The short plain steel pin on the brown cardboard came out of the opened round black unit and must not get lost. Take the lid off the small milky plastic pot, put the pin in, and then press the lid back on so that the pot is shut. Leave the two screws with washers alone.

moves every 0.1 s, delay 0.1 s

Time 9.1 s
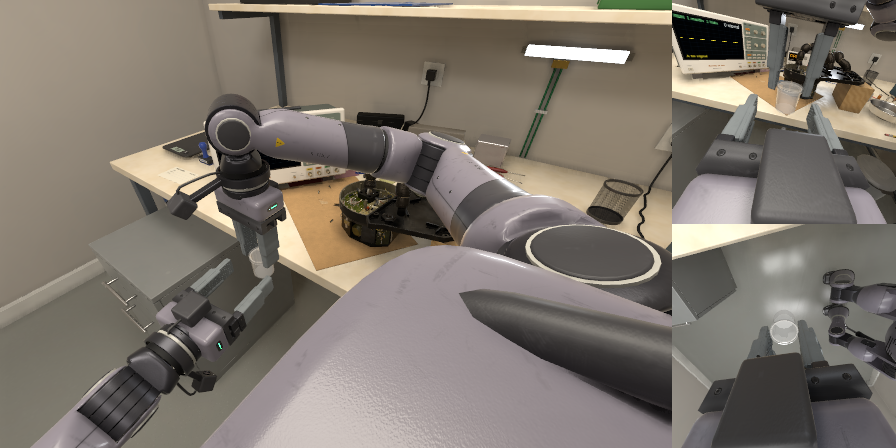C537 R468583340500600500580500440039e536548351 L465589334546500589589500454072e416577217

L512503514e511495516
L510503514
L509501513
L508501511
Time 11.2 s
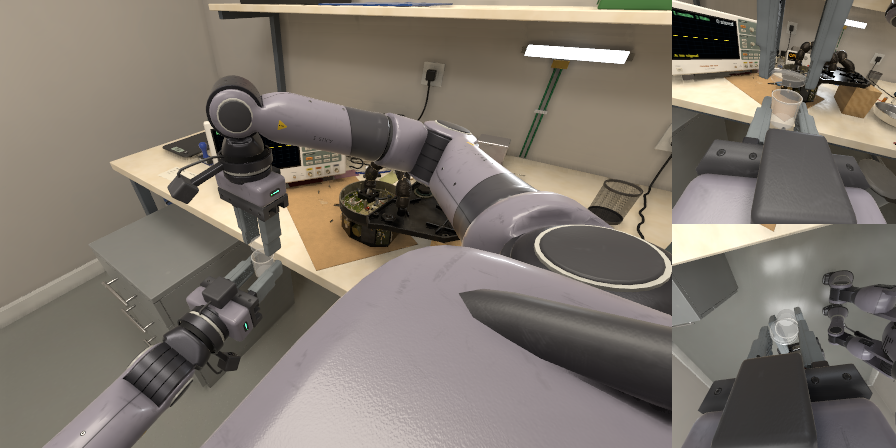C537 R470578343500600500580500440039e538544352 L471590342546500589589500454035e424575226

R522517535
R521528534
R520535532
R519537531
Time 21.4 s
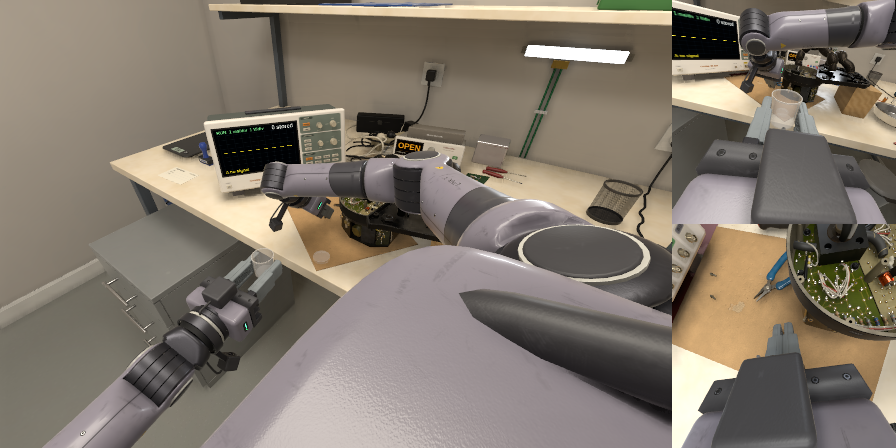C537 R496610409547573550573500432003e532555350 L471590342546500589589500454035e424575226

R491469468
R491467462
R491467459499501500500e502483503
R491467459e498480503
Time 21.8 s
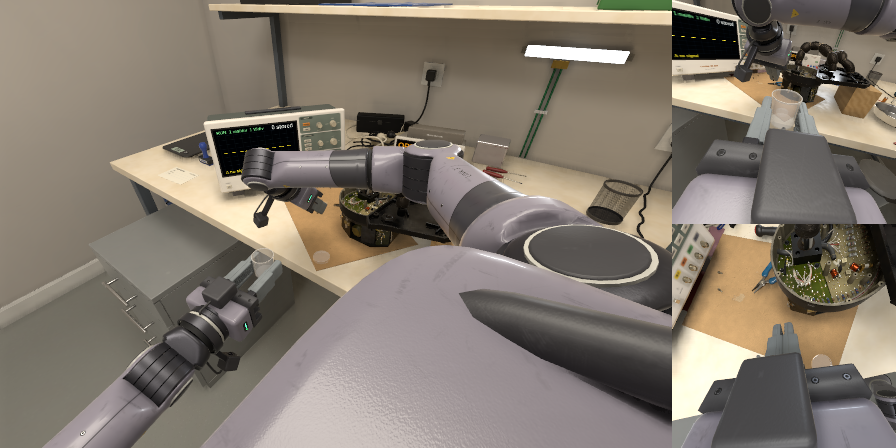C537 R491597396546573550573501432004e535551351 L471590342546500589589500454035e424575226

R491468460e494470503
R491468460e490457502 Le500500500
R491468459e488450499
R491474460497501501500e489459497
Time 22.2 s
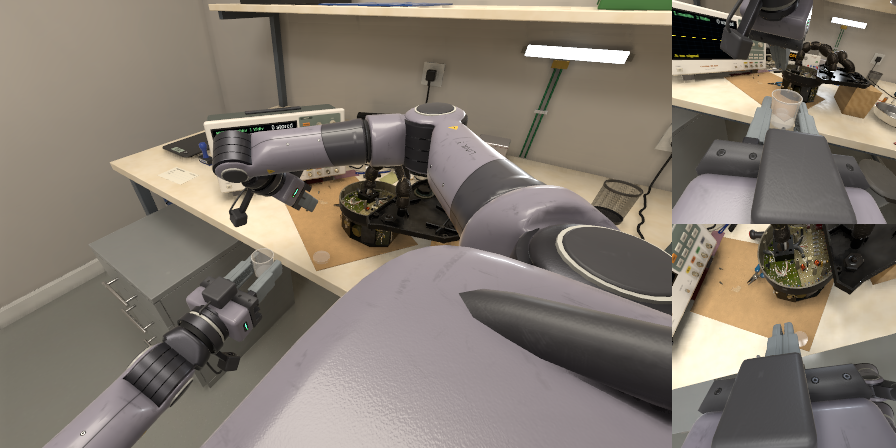C537 R487583379546573550573501432004e533538352 L471590342546500589589500454035e424575226

R490481464495500503500e491471496
R489490470491499507500e498481497
R489496475487498510500e506486498
R489500478485498512500e511491499
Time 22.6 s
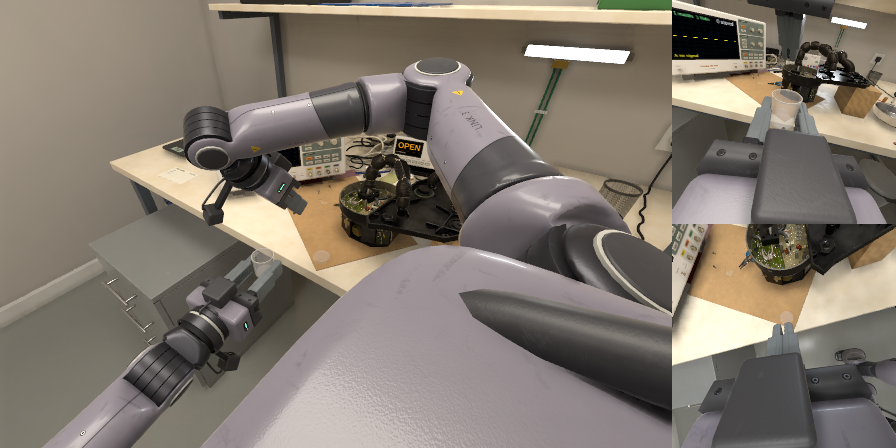C537 R482576364540581544574500433004e531525351 L471590342546500589589500454035e424575226

R489501479485498512500e511497500
R488502478485497512500e512502501
R487502478485497512500e511503501
R488502477485497511500
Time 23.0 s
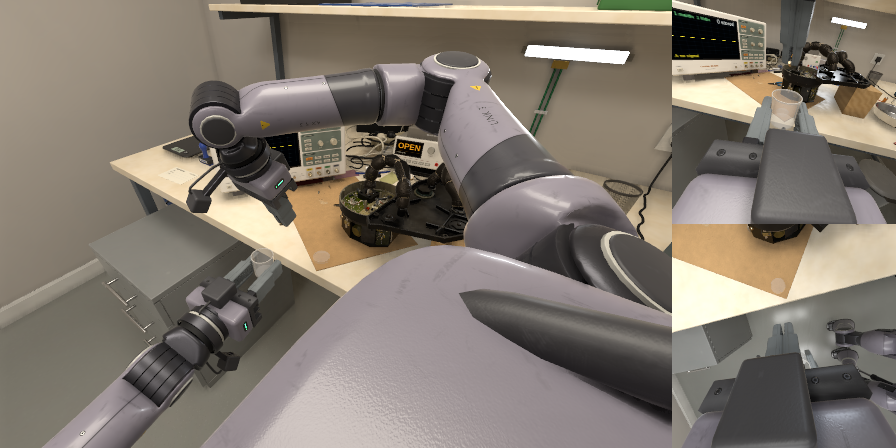C537 R477577355523594526577499436004e535523351 L471590342546500589589500454035e424575226

R488501477486497511500
R489501479487498511500
R490501482488498510500
R492503487490498507500
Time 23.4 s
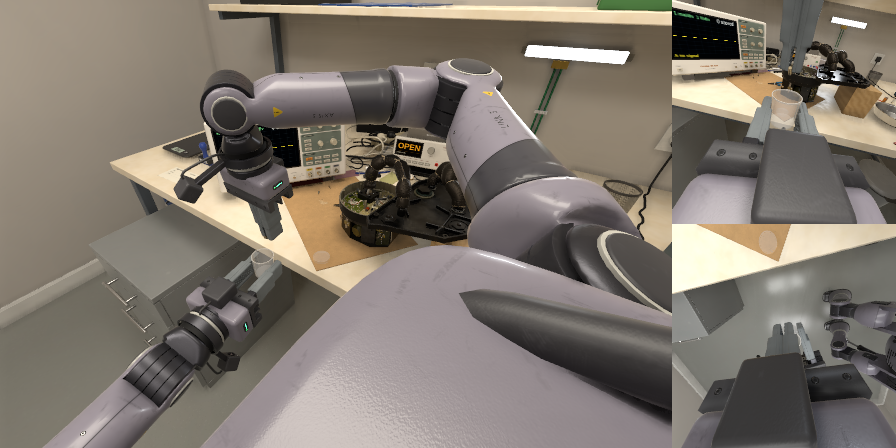C537 R472577346506599508579500439004e539525351 L471590342546500589589500454035e424575226

R495506491494499505500
R497509495497500503500
R499512498
R500509500
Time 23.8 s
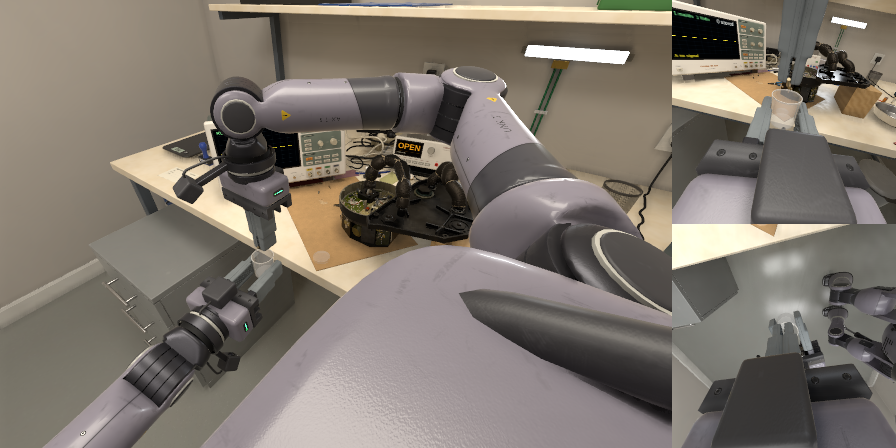C537 R470579343500600500580500440004e541527351 L471590342546500589589500454035e424575226

R500504500
hold
hold
R500500500500500500515
R500500500500500500514
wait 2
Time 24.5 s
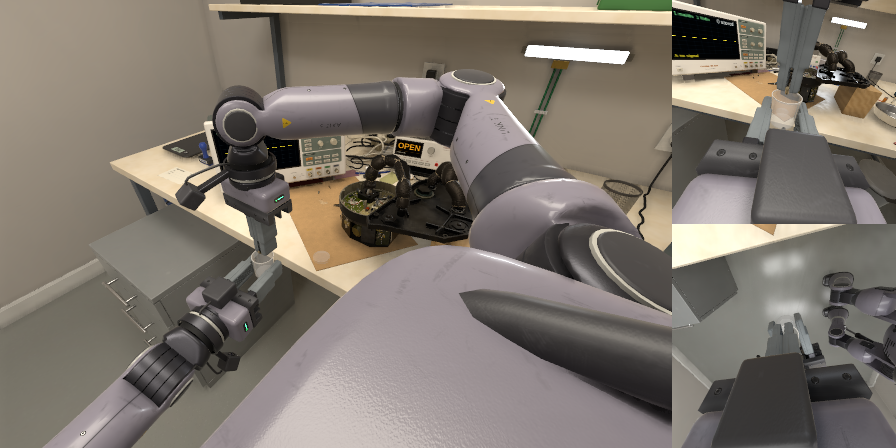C537 R470582343500600500580500440004e541528351 L471590342546500589589500454035e424575226

hold
hold
hold
hold
R503493505
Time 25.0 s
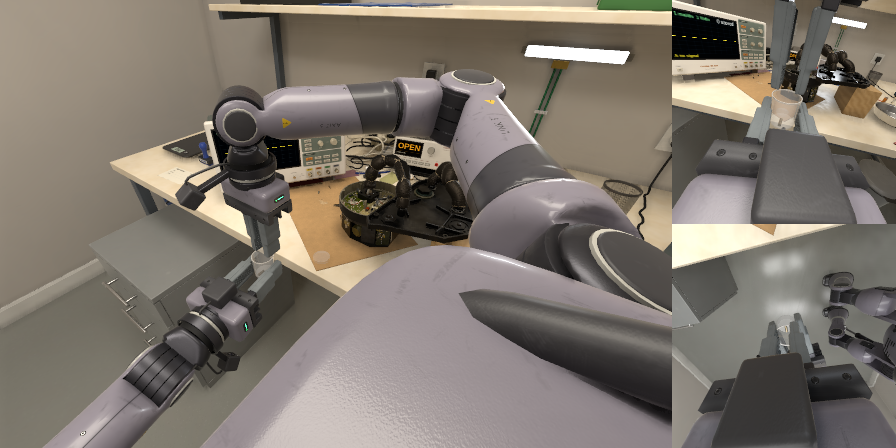C537 R470582343500600500580500440018e541528351 L471590342546500589589500454035e424575226

R507487512500500500540
R514492524500500500540
R521505535500500500540
R523520538500500500534
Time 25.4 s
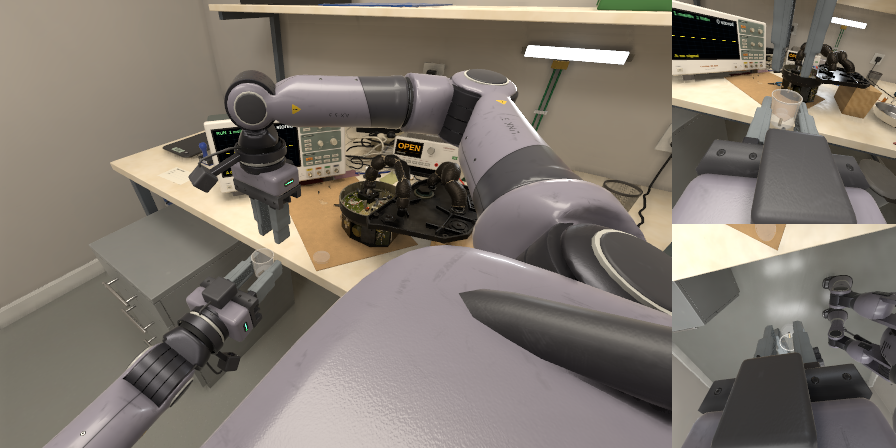C537 R475579350500600500580500440041e545528351 L471590342546500589589500454035e424575226

R522531535
R520537532
R519538531
R518538530
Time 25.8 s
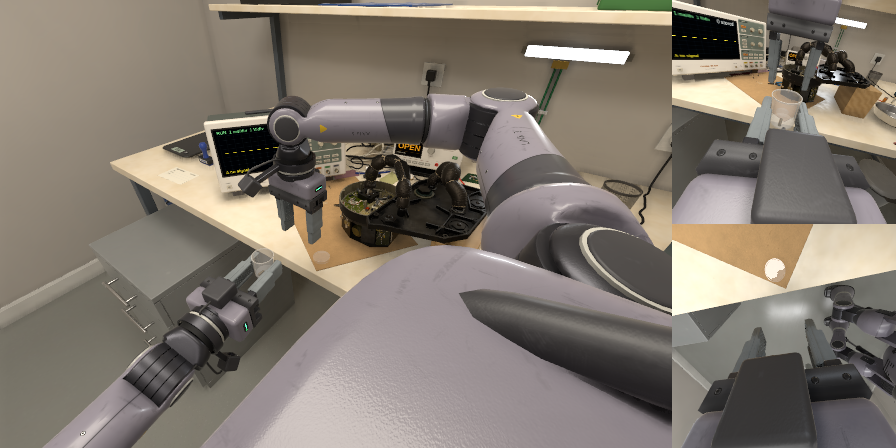C537 R484592364500600500580500440059e553533350 L471590342546500589589500454035e424575226

R517536528
R515532524
R511528517
R505523509
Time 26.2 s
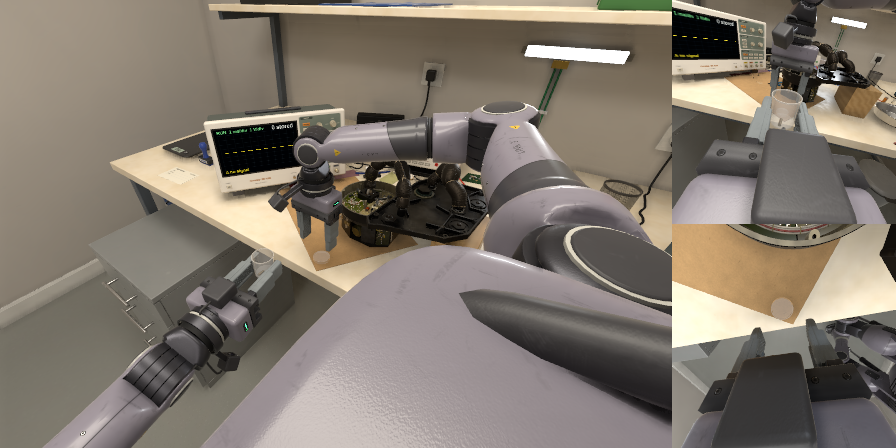C537 R491606375500600500580500440060e556537349 L471590342546500589589500454035e424575226

R502519504
R500511501
hold
hold
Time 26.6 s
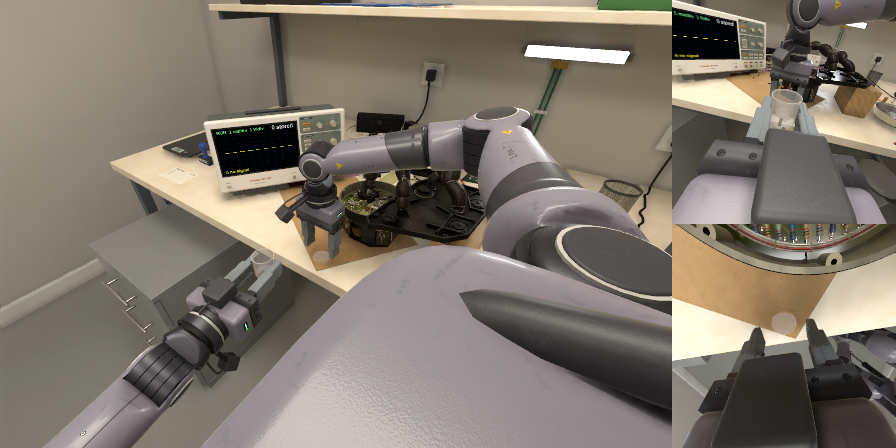C537 R492613377500600500580500440060e555539350 L471590342546500589589500454035e424575226

hold
hold
R501507501
R501514501
R501518501
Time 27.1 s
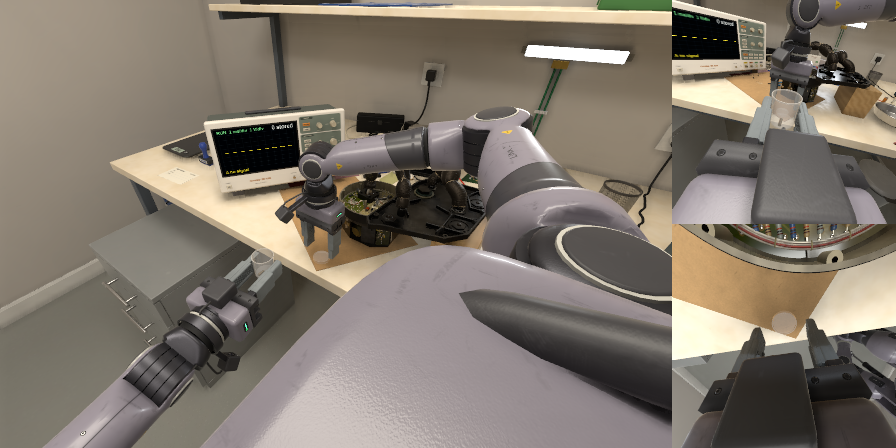C537 R492614377500600500580501440060e555539350 L471590342546500589589500454035e424575226

R500515501
R500509500
hold
hold
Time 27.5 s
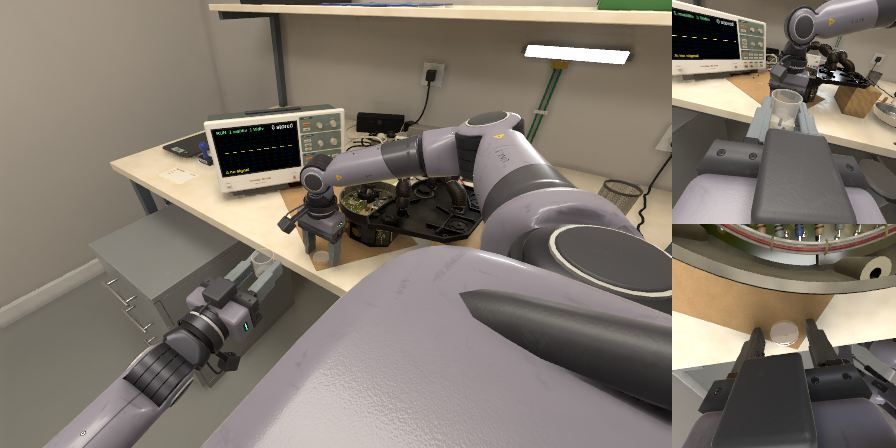C537 R492620377500600500580500440060e554541350 L471590342546500589589500454035e424575226

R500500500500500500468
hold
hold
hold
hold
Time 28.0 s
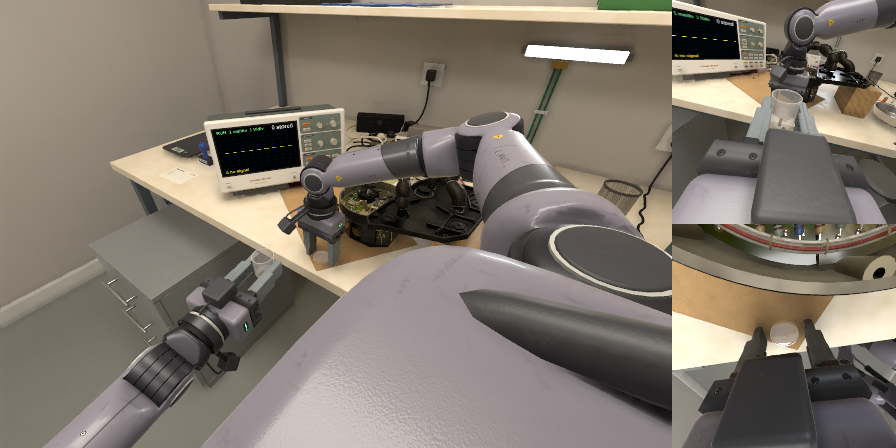C537 R492620377500600500580500440039e554541350 L471590342546500589589500454035e424575226

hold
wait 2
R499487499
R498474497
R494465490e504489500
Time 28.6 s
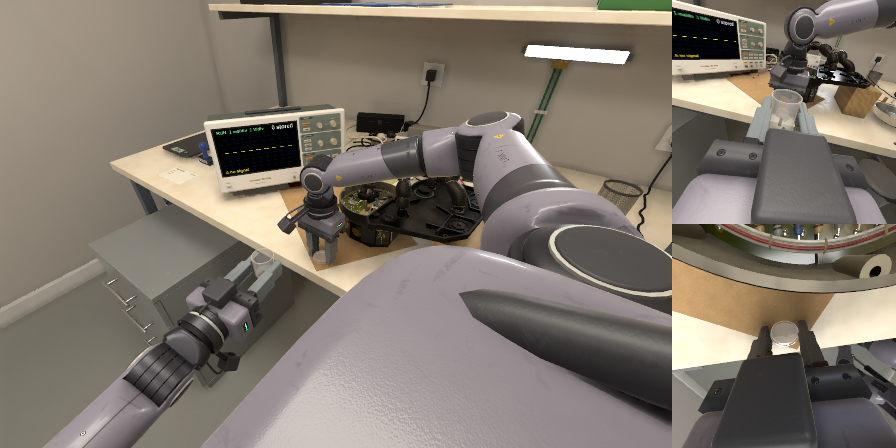C537 R492618377500600500580500440039e554541350 L471590342546500589589500454035e424575226

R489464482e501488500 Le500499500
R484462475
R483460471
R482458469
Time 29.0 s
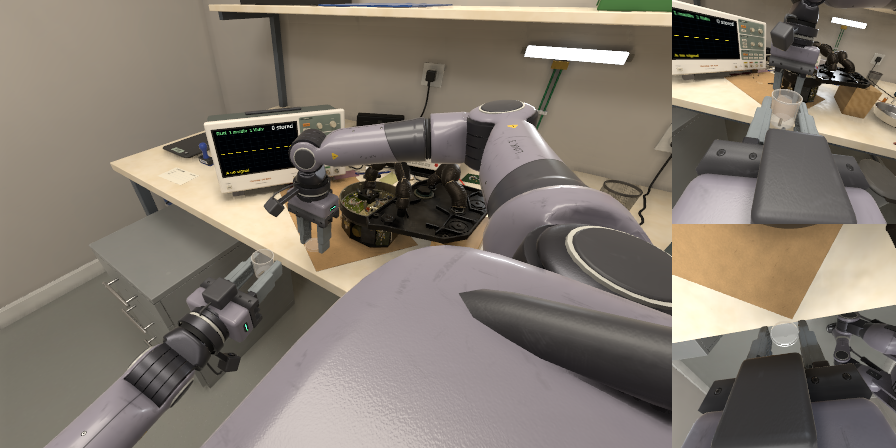C537 R489605372500600501580501440040e555536350 L471591342546500589589500454035e424575226

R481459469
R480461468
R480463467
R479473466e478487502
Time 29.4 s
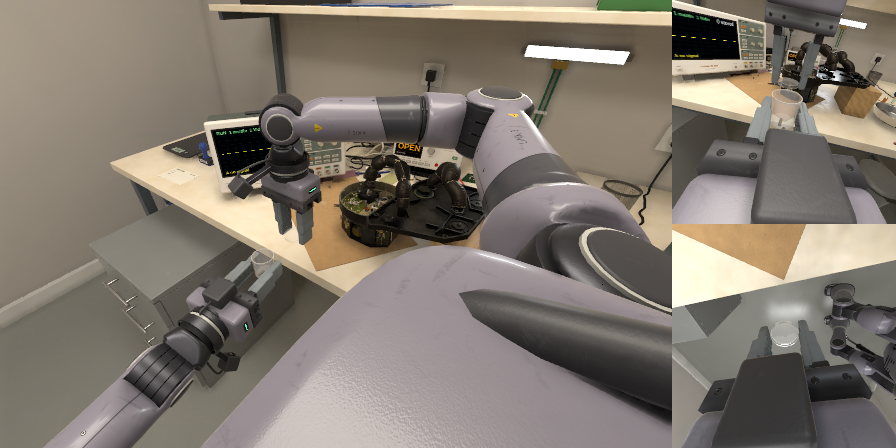C537 R479586357500600501580501440040e551532351 L471591342546500589589500454035e424575226

R479485466e476487501
R483497472
R488503480
R494509490
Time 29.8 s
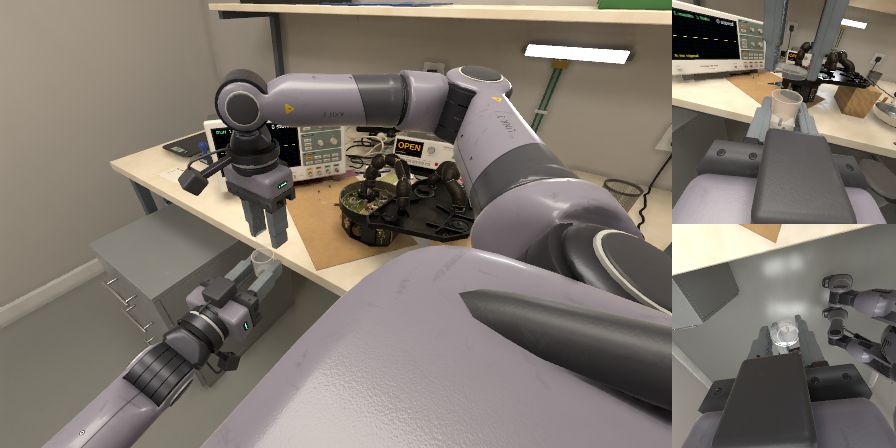C537 R471578344500600501580500440039e542527351 L471590342546500589589500454035e424575226

R497511496
R500508500
hold
R500500500
